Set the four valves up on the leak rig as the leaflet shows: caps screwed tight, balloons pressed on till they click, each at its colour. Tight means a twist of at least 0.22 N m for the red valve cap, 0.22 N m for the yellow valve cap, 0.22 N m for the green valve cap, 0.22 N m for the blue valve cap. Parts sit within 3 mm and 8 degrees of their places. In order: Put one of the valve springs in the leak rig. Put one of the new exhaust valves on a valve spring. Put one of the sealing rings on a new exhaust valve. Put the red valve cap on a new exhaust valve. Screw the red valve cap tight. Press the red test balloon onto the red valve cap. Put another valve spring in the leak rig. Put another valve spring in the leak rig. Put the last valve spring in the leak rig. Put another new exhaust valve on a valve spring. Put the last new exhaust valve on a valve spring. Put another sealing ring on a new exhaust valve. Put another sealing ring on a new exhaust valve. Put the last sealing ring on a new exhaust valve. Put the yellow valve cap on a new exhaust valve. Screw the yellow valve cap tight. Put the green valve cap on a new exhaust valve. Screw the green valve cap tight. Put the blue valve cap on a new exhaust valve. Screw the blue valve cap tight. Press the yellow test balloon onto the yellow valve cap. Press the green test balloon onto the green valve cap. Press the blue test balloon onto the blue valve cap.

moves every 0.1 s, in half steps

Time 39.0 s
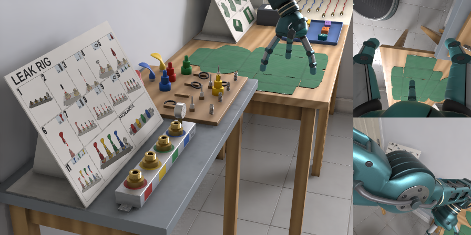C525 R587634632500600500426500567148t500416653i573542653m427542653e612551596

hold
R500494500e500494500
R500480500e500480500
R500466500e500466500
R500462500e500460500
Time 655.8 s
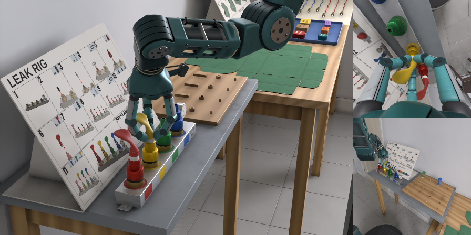C525 R487625503500600500518500402011t500490651i511506650m484509651e548572519

Rt498521487i480490487m529477475
Rt498521487i480490487m529477475
Rt498521487i480490487m529477475
Rt498521487i480490487m529477475
Rt498521487i480490487m529477475
Rt498517490i484492490m525482481
R498496499t499507497i493497497m510492495
R498500499t500499500i501500500m500500501
Rt500499500m499500500
Rt500498499i501501499m499501499
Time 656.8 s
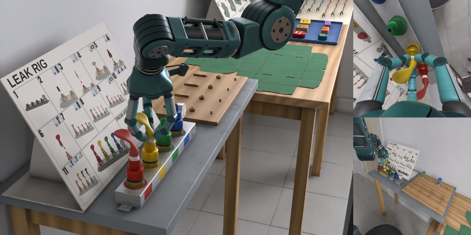C525 R487625503500600500518500402015t500488652i513507651m482510652e548571519

Rt500498499i501501499m499501499
Rt500494500i504503500m496502500
R502500496t500484501i512507502m490506501
R505500493500498500500i515509502
R511500494500496500500i510506502m494503501
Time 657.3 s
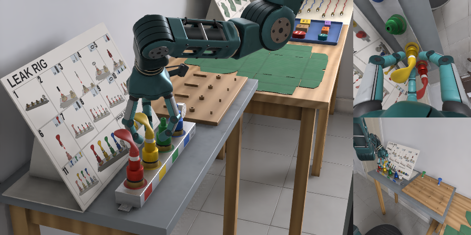C525 R487625502500600500519500402041t500473652i525514652m473515652e548571518

R516500493500496500500i503502501m499501501
R522498494501494498500m502499500
R525498491501490498500m502499500
R531496493500484500500
R536492495500480500500
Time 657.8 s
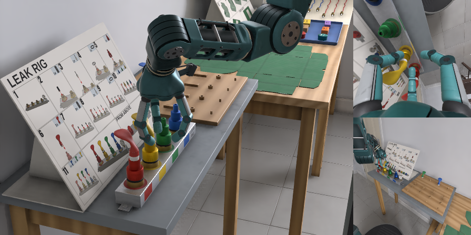C525 R494624500500600500528500404042t500471652i526515653m474515652e553574519

R540484501500474500500
R539480505500470500500
R526486506500478500500
R509494504
hold
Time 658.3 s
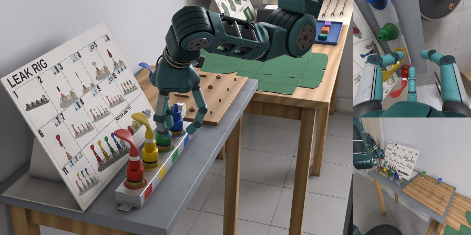C525 R500621501500600500544500410042t500471652i526515653m474515652e561577523

hold
hold
hold
R508496516500498500500t500496500i503502500m497502500
R517490533500496500500
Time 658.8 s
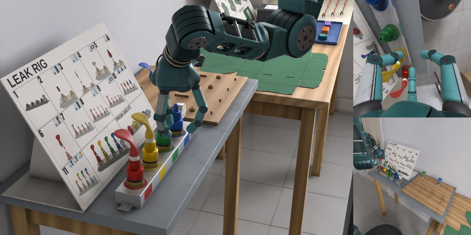C525 R501621503500600500544500410045t500469652i527515653m473515652e561577523

R528486554500496500500
R532484571500496500500
R530490590
R525496603500500500500
R522498610500502500500
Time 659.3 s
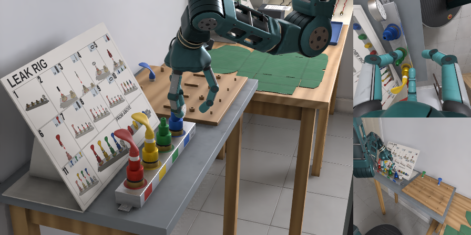C525 R508618524500600499546499411050t500467652i529517653m471517652e572580533

R521498612500504500500
R521500612
R519500613503504499500
R504498612503504499500
R485498611502504501500
